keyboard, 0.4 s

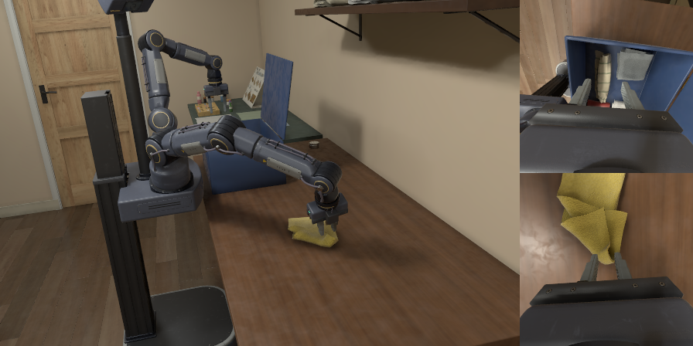R 155 645 1268, 4 91 42, 96 -15 24, 30. L -237 438 2200, 0 100 0, 97 0 22, 56. Base. Camera 711, -3 33 94, 100 8 0

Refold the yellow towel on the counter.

R> d3 r14 w12 k8 q7 l1 z3
